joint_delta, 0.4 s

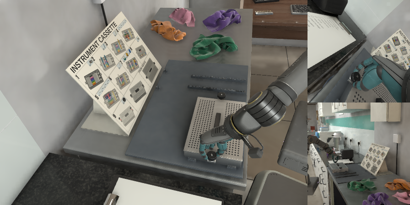R joints -49 13 15 104 -44 44 73, 335 387 62, 0 0 -100, 95 30 0, 9, tips 3 23 104, 20 52 106, 5 38 59. Torso joints 481. Base. Camera 189 779 642, 47 -57 -67, -82 -56 -11

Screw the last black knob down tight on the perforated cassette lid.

R500499500500501502500503t512497500i492504500m500500499 B500500500
